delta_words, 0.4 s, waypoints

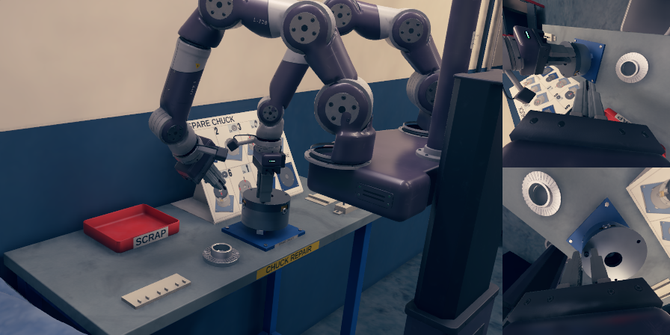R 67 485 1293, 1 100 0, -24 0 97, 20. L -50 425 1203, 47 71 53, -47 71 -53, 4. Base. Camera 616, 2 30 95, 100 -7 0

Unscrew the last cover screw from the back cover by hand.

R left 1 down 2 cw 1 L right 0 close 4
